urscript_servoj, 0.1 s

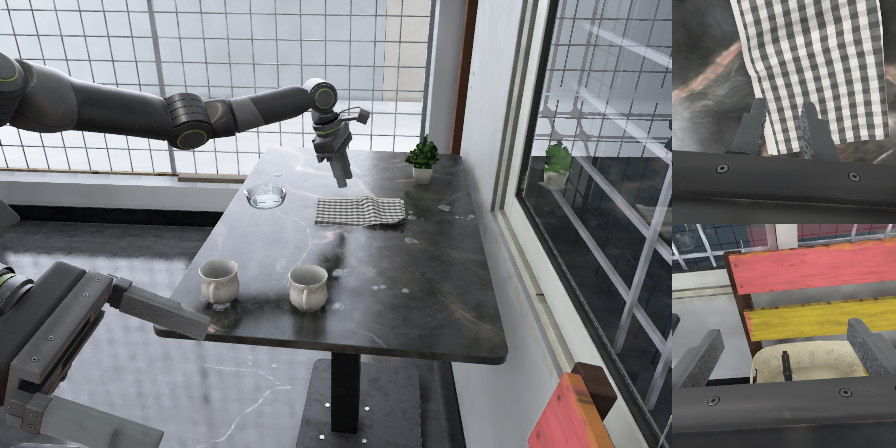R joints 30 29 140 17 -99 26, 547 -270 990, 93 0 -38, 0 -100 0, 110. L joints 48 49 38 39 -81 -44, 639 622 773, 28 6 -96, -28 -95 -15, 30. Torso joints 567. Camera 689 -575 1288, -5 88 -47, 100 6 1
servoj([0.5216, 0.5021, 2.4380, 0.2910, -1.7252, 0.4469]) # right
rq_move(0) # right
servoj([0.8443, 0.8582, 0.6595, 0.6792, -1.4211, -0.7598]) # left
rq_move(186) # left
set_torso([0.567])

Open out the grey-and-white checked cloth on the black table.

servoj([0.7952, 0.9042, 0.6673, 0.7656, -1.4234, -0.6535]) # left
